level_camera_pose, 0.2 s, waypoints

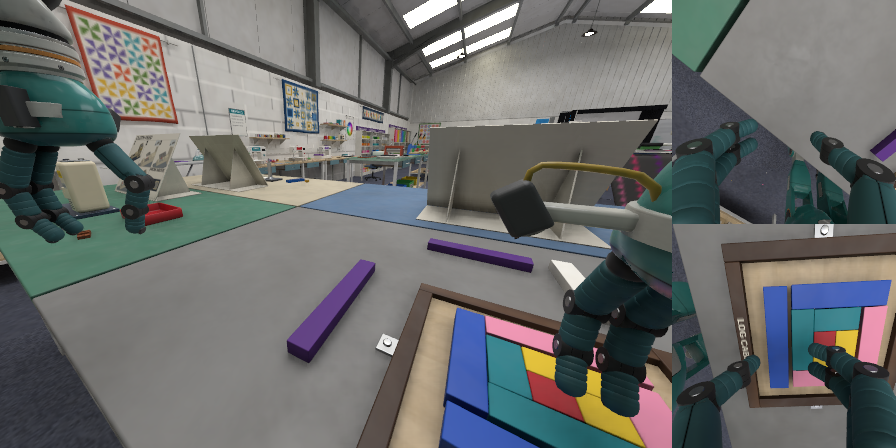R 154 147 74, 0 100 0, 51 0 86, 52, tips 0 -35 146, 12 34 147, -12 34 147. L -280 86 248, 0 100 0, 99 0 15, 57, tips 0 38 145, 12 -36 147, -12 -37 147. Base. Camera 217, 0 33 94, 100 0 0
R539537269500600500551500586052t500500500i500500500m500500500 L430522312500600500599500515057t500500500i500500500m500500500 B500500500

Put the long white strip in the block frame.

R543535267500600500550500587054t500499500i500501500m500501500 L430521312500600500599500515058
